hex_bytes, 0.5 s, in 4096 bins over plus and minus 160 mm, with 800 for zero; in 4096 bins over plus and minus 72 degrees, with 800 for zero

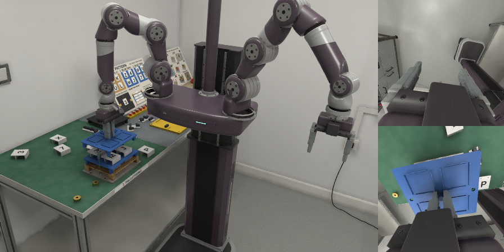R -321 647 1245, 0 100 0, 49 0 87, 14. L 458 494 882, 0 100 0, -88 0 48, 94. Base. Camera 817, 2 43 90, 100 -4 0

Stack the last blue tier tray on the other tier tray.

7E6828835800800800FFB800800800800800800000800800800
